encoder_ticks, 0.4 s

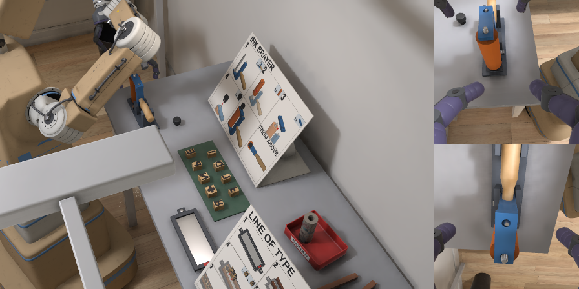R joints 133 13 -111 99 -69 34 15, 392 -125 140, 2 5 -100, -95 32 0, 104, tips 0 -61 146, 0 60 147. L joints 130 14 -144 85 15 54 -173, 415 27 166, -25 -66 -71, -94 35 0, 46, tips 0 32 146, 0 -31 147. Torso joints 379. Base. Camera -356 -1225 1266, 49 47 -74, 72 -69 4
3559,2197,781,3177,1267,2440,2221,104,0,-61,146,0,60,147,3531,2207,409,3020,2219,2664,74,46,0,32,146,0,-31,147,379,0,0,2048

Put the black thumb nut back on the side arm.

3595,2208,740,3145,1261,2487,2032,76,0,-50,147,0,40,147,3530,2207,409,3019,2219,2664,74,46,0,31,146,0,-31,146,379,0,0,2048
